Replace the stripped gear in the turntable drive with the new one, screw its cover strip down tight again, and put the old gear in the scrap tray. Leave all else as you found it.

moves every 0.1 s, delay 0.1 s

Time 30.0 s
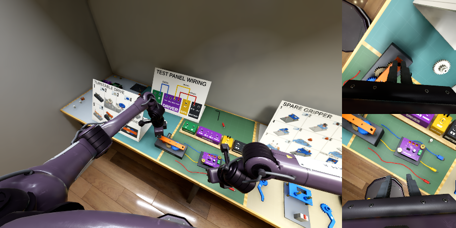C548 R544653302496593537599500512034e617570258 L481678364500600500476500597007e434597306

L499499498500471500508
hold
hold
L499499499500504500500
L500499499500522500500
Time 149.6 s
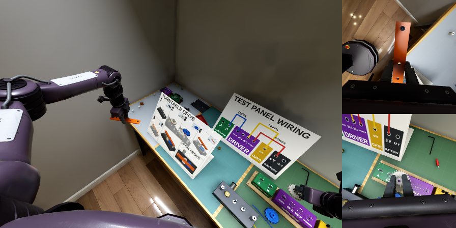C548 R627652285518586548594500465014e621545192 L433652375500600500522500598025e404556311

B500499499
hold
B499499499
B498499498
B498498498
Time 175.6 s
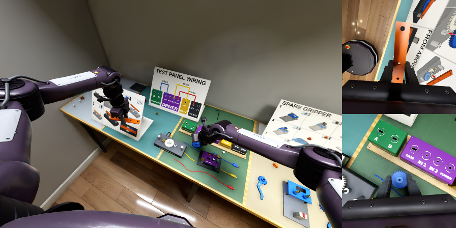C548 R539681360496589545599500510034e590585279 L433652374500600500522500598025e404556310

R501500499
hold
hold
R500506499
R500513499
R500515498
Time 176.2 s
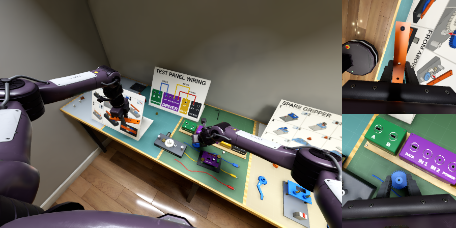C548 R539684361496589545600500510034e589586279 L433652374500600500522500598025e404556310

R499513499
R500510499
R501507499
R500505498
R500504498
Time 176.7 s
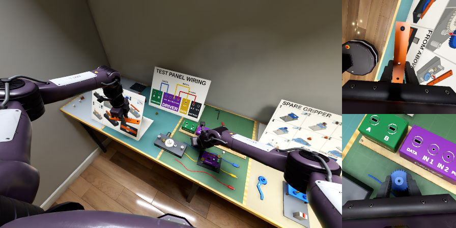C548 R539690361496589545600500510034e586589279 L433652374500600500522500598025e404556310

hold
R501500498499500500500
R501499499499500500466
hold
hold
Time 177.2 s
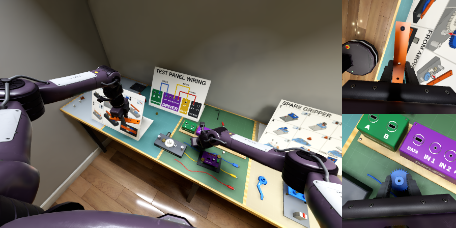C548 R539691361496589545600500510034e585590279 L433652374500600500522500598025e404556310

hold
hold
R501499498
hold
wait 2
R501496499
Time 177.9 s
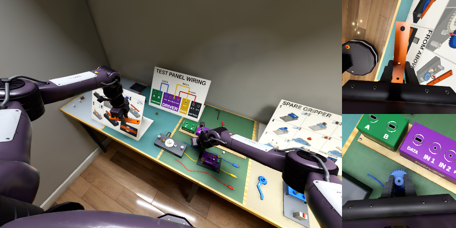C548 R539691361496589545600500510021e585590279 L433652374500600500522500598025e404556310

R501493499
R501491499
R500489498
R498481498500498500500
R493473498500495501500
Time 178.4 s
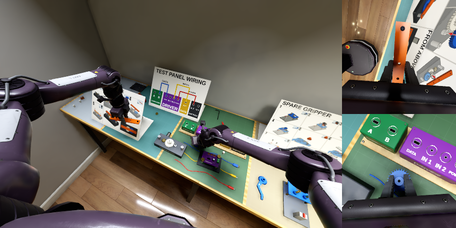C548 R538687360496589545599500510021e587588279 L433652374500600500522500598025e404556310

R483467495500493500500
R470465491500493500500
R459471489500493500500e489490512
R452480488500492500500
R452490488500491500500
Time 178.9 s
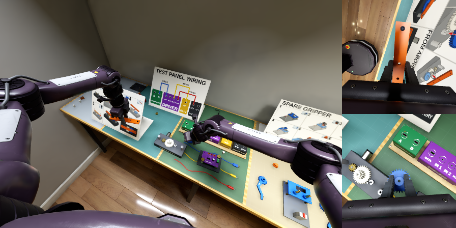C548 R523671357489589544597500523021e588582282 L433652374500600500522500598025e404556310

R456498489500492500500
R467505490500493500500
R479509493500495501500
R491506496500497501500
hold
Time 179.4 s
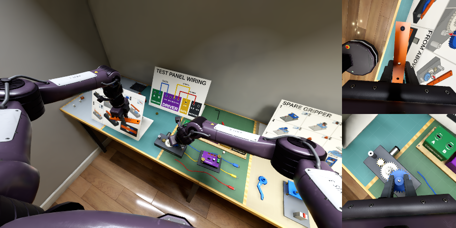C548 R504672353484589542594500535021e578584286 L433652374500600500522500598025e405556310

hold
R501499499
hold
R500500499
R500502499501499500500
R500502498
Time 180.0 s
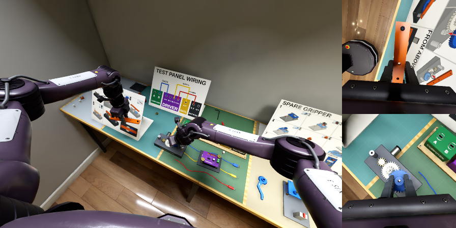C548 R504672353484589542593500536021e577584286 L433652374500600500522500598025e404556310

R501502498500499500500
R501503499
R501504499
R501503498
R501503498
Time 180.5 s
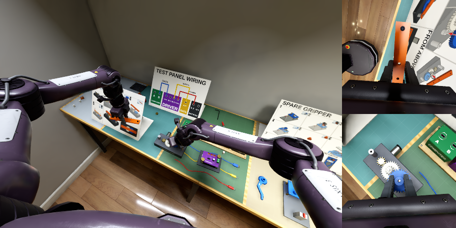C548 R504675353483589542593500537021e577584286 L433652374500600500522500598025e404556310

hold
R500500499
hold
hold
R501502499
R501506498
